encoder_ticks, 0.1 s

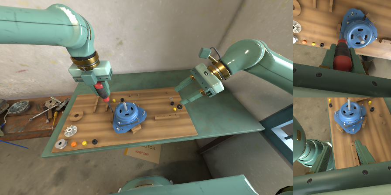R joints 73 67 -55 124 -87 81 -62, 401 -167 247, -1 71 -71, 100 1 -1, 58. L joints 129 34 -111 109 140 -94 96, 451 134 246, 1 0 -100, -3 -100 0, 29. Torso joints 292. Base. Camera 162 -8 524, 65 -7 -75, -11 -99 0
2882,2815,1422,3457,1054,2969,1339,58,3515,2429,786,3292,3644,975,3139,29,292,0,0,2048

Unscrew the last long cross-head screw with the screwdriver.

2882,2815,1422,3456,1054,2969,1338,58,3477,2446,852,3348,3637,927,2925,0,292,0,0,2048
